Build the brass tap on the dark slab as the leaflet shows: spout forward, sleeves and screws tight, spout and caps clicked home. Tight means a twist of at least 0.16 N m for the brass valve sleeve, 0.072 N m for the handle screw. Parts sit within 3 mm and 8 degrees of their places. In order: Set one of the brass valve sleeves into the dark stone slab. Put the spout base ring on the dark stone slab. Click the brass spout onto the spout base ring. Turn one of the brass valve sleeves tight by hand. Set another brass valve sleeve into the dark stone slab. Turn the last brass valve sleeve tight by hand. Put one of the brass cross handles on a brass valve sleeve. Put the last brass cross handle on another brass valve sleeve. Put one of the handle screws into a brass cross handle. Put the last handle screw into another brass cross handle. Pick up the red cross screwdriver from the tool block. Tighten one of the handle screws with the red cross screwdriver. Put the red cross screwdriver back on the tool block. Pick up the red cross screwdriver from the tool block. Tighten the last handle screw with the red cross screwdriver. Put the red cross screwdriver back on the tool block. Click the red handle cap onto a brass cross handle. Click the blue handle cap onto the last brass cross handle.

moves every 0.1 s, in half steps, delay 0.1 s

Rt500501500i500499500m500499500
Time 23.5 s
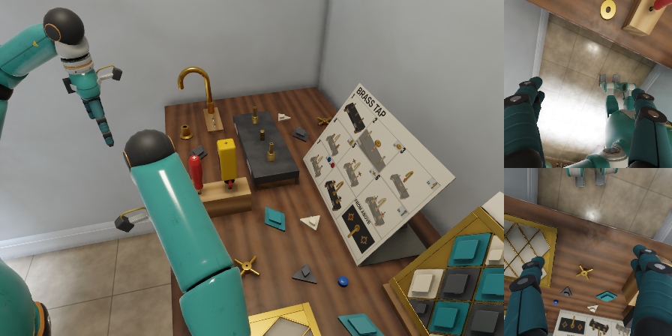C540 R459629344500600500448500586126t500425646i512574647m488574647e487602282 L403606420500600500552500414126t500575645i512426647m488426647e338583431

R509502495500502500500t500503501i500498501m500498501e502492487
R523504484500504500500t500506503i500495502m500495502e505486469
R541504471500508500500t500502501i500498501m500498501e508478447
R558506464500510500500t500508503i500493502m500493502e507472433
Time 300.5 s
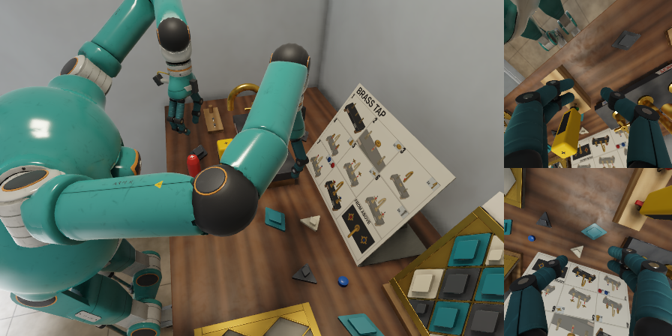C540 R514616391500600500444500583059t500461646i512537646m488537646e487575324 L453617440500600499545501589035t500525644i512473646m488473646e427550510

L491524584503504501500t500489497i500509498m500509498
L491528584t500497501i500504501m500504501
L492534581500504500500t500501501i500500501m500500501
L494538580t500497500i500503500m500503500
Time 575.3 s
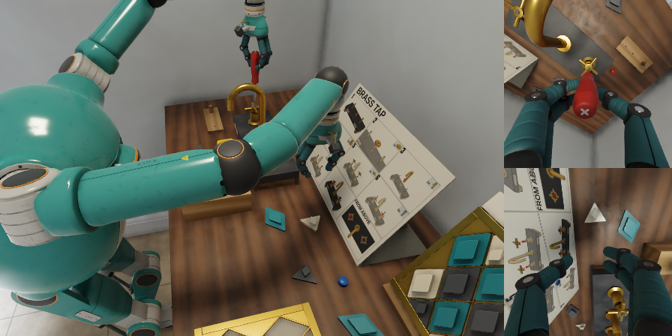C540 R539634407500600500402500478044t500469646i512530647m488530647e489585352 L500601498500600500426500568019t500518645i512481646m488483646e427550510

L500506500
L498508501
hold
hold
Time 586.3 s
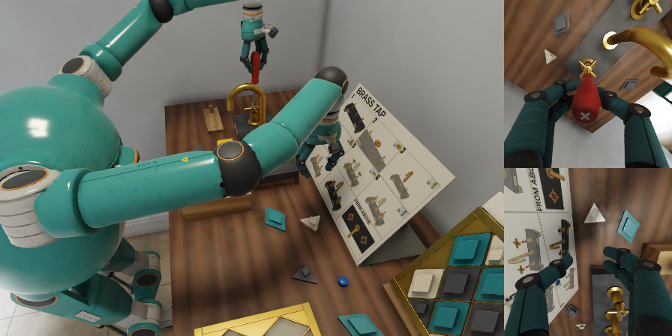C540 R538634407500600500402500478044t500469646i512530647m488530647e489585352 L499603498501600500438500421015t500516644i512481646m488486645e428562516

hold
hold
hold
hold
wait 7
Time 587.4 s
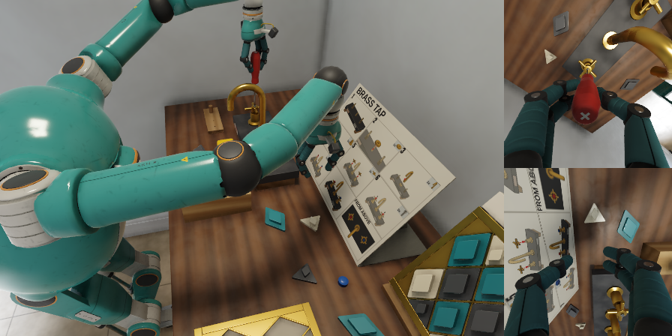C540 R538634407500600500402500478044t500469646i512530647m488530647e489585352 L499603498501600500438500421015t500516644i512481646m488486645e428562516

hold
hold
hold
hold
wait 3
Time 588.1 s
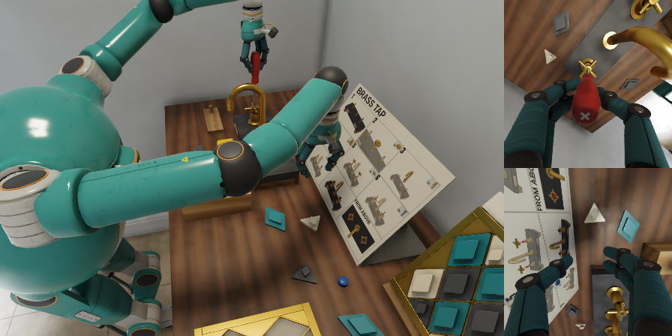C540 R538634407500600500402500478044t500469646i512530647m488530647e489585352 L499603498501600500438500421015t500516644i512481646m488486645e428562516

hold
hold
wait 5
L501526502499534503500
L501526502499568503500
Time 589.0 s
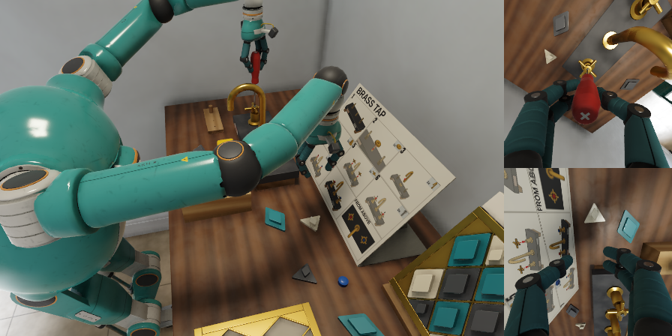C540 R538634407500600500402500478044t500469646i512530647m488530647e489585352 L499603497501600499431500428015t500516644i512481646m488486645e428562516

L500526504502578503500e502510503
L501526506502580503500
L501526506500580504500
L500526504500574504500
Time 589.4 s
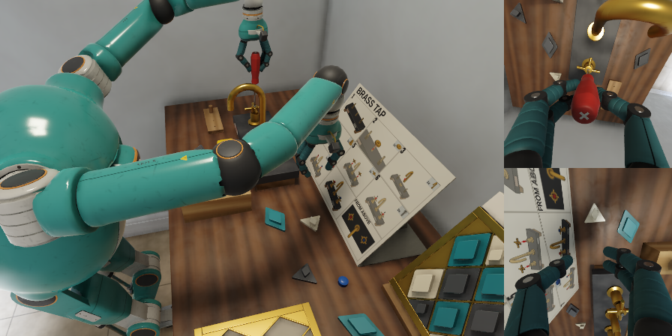C540 R538634407500600500402500478044t500469646i512530647m488530647e489585352 L499603497501600500402501478015t500516644i512481646m488486645e429563516

L500526504500546504500
L500526507502516503500
hold
hold
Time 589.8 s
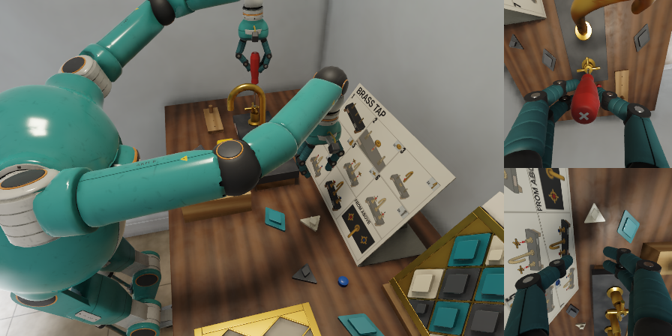C540 R538634407500600500402500478044t500469646i512530647m488530647e489585352 L499603497501600500400501499015t500516644i512481646m488486645e429564517

L500524504
L500522504
L500516504
L501510506
L502504503499500503500
L501498502
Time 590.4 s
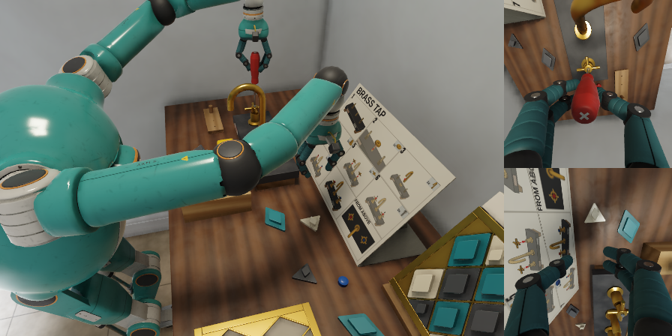C540 R539634407500600500402500478044t500469646i512530647m488530647e489585352 L499603498500600500400500499015t500516644i512481646m488486645e429564516

L499494503
L498490501e500488496
L500492500
L500494500500496500500
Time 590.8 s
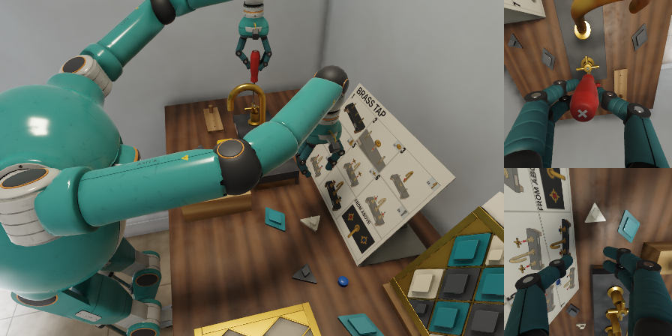C540 R539633407500600500402500478044t500469646i512530647m488530647e489585352 L499601498500600500400500499016t500516644i512481646m488486646e429562516

L500500500501478502500
L500500500500456500500
L499502498500428500500
L500502500500406500500
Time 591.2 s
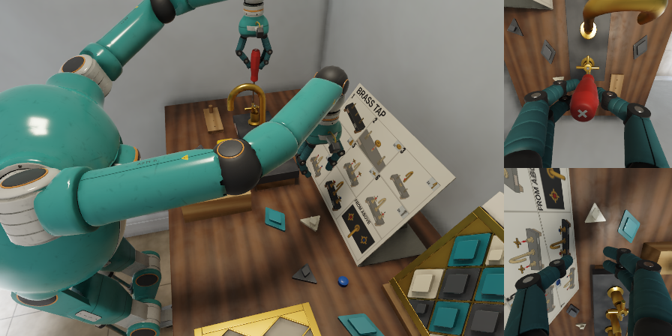C540 R539634407500600500402500478044t500469646i512530647m488530647e489585352 L499601498499600500406499467016t500516644i512481646m488486646e429562515

L501502502500398500500
L501502502501396502500e497488495
L501500502501396502500
L500498500502394499500
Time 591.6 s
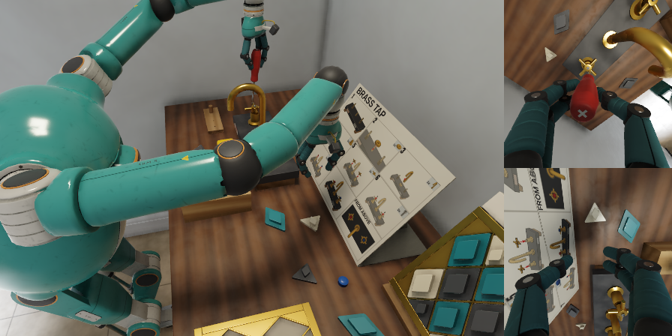C540 R539634407500600500402500478044t500469646i512530647m488530647e489586352 L499601498499600500456499410016t500516644i512481646m488486646e429560515

L500498500502394499500
L500502500500396500500
L502502499500396500500i500523491m500518492e498490497
L502500499500396500500
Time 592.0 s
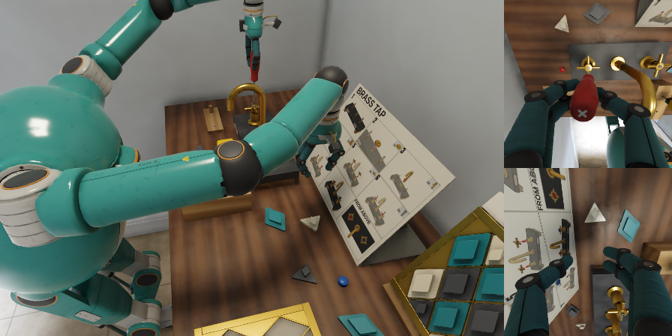C540 R539634407500600500402500478044t500469646i512530647m488530647e489585352 L499601498500600500533500406016t500516644i512481646m488486646e428559514

L500500500501396502500
L500502500501396502500
L502500499502396499500
L500502500502396499500e495486496
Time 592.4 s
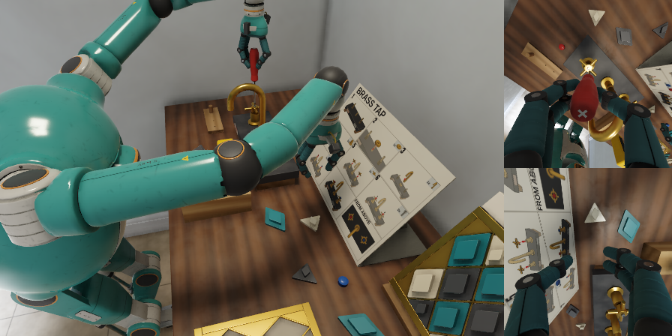C540 R539634408500600500402500478044t500469646i512530647m488530647e489585352 L499601498500600500590500457016t500516644i512481646m488486646e428557514

L498502501500394500500
L499500498500394500500
L500502500500396500500
L502500499500396500500
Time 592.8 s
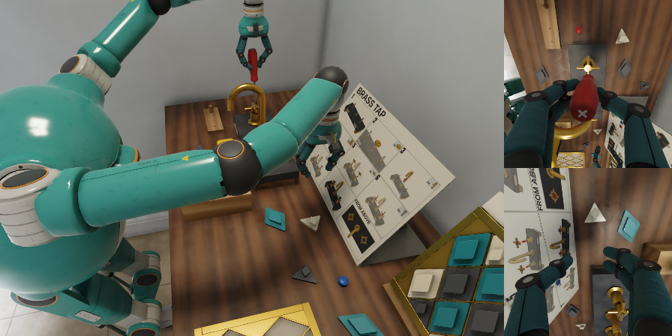C540 R539634407500600500402500478044t500469646i512530647m488530647e489585352 L499601498500600500594500534016t500516644i512481646m488486646e427555513

L500500500501396502500e500488493
L500500500501396502500
L501498502500396500500
L501500502500394500500
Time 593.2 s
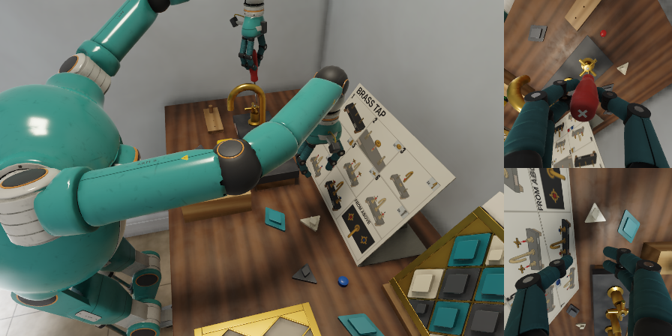C540 R539634407500600500402500478044t500469646i512530647m488530647e489585352 L499601498499600500542500591016t500516644i512481646m488486646e427553512

L500500500500394500500e498486492
L500500500500396500500
L499500498500396500500
L502500499501398502500
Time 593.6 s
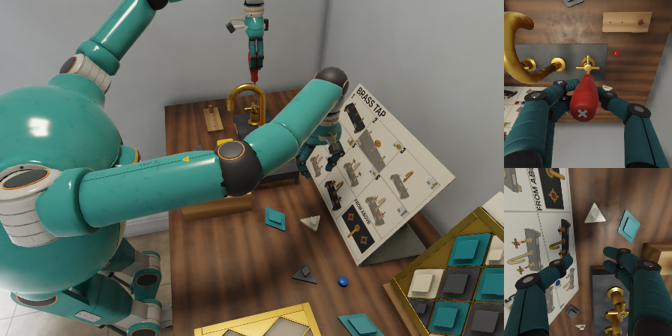C540 R539634407500600500402500478044t500469646i512530647m488530647e489585352 L499601498500600499465500594016t500516644i512481646m488486646e426551511

L500500500501416502500
L499498498502440499500
L497500499500468500500
L498500501500490500500
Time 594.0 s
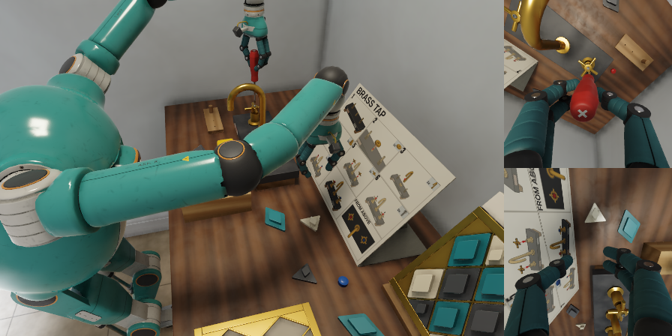C540 R539634407500600500402500478044t500469646i512530647m488530647e489585352 L499601498499600500427500568016t500516644i512481646m488486646e426550510

L501500502
hold
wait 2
L501502497
hold
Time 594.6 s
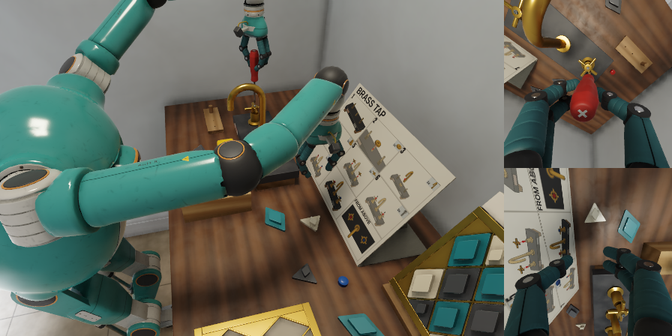C540 R539634407500600500402500478044t500469646i512530647m488530647e489585352 L499601498499600500426500568016t500516644i512481646m488486646e426550510

L500502496
L500500496
L501500497
L501500497
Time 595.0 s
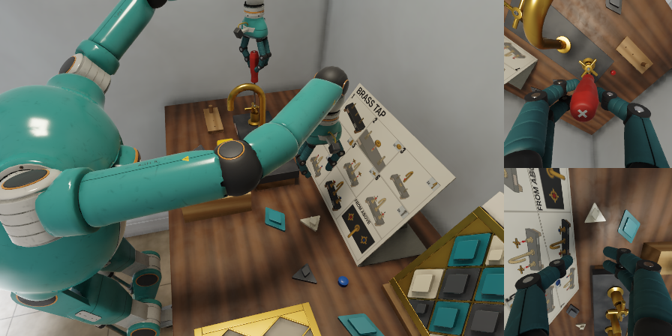C540 R539634407500600500402500478044t500469646i512530647m488530647e489585352 L499602497499600500426500568016t500516644i512481646m488486646e426550510

L501502497t500476489i500524490
L500502496
hold
hold
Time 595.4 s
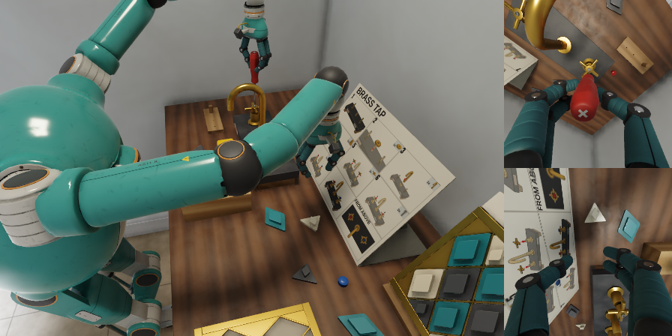C540 R539634407500600500402500478044t500469646i512530647m488530647e489585352 L499602496499600500426500568016t500516644i512481646m488486646e427550510

L499500498
hold
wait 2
L498500501
L497500502
